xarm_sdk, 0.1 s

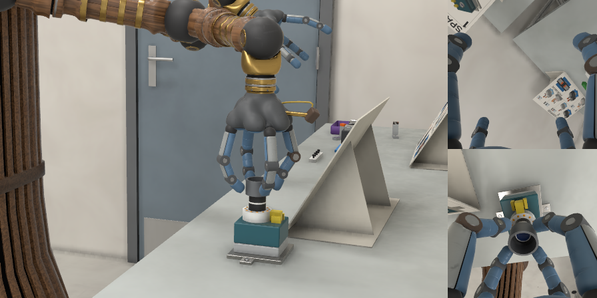R 756 -390 994, 0 0 -100, -84 -55 0, 55, tips 0 -37 179, 37 0 179, 0 37 179, -37 0 179. L 707 302 1189, 77 7 -64, -64 -3 -77, 195, tips 0 110 179, 110 0 179, 0 -110 179, -110 0 179. Camera 1080 -1786 1341, -27 94 -19, 96 28 2
right.set_servo_cartesian([755.7, -389.8, 994.4, 180.0, 0.1, -56.9])
right.set_gripper_position(238)
right.move_thumb(0.0, -37.3, 179.4)
right.move_index(36.6, -0.4, 178.7)
right.move_middle(-0.5, 37.1, 179.4)
right.move_ring(-37.3, 0.3, 179.1)
left.set_servo_cartesian([707.4, 302.0, 1188.6, -129.7, 1.4, -85.8])
left.set_gripper_position(850)
left.move_thumb(0.0, 109.7, 178.8)
left.move_index(109.8, 0.0, 178.8)
left.move_middle(0.0, -109.8, 178.8)
left.move_ring(-109.8, 0.0, 178.8)

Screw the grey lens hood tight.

right.set_servo_cartesian([755.9, -389.9, 993.9, 179.9, 0.1, -34.4])
right.set_gripper_position(239)
right.move_thumb(0.0, -37.4, 179.4)
right.move_index(36.8, -0.4, 178.7)
right.move_middle(-0.5, 37.2, 179.4)
right.move_ring(-37.1, 0.4, 179.1)
left.set_servo_cartesian([707.2, 301.9, 1188.5, -129.7, 1.4, -85.8])
left.move_thumb(0.0, 109.8, 178.8)
left.move_index(109.9, 0.0, 178.8)
left.move_middle(0.0, -109.9, 178.8)
left.move_ring(-109.9, 0.0, 178.8)
